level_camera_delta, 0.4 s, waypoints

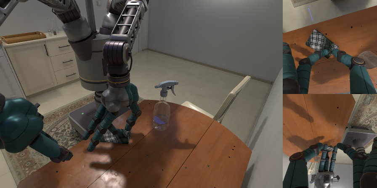R -265 432 349, 26 91 33, -81 2 59, 55, tips 0 -43 232, 37 164 207, 0 41 235, -37 161 210. L -72 522 533, 3 100 -2, 82 -1 57, 14, tips 0 24 230, 37 -159 211, 0 -17 232, -37 -161 209. Camera 1354, 1 53 85, 100 -2 0

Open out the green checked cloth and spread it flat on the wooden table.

R500500500500500500500t500500500i500500500m500500500r500504496 L498512499500500501508t500502501i500495495m500494503r500497498
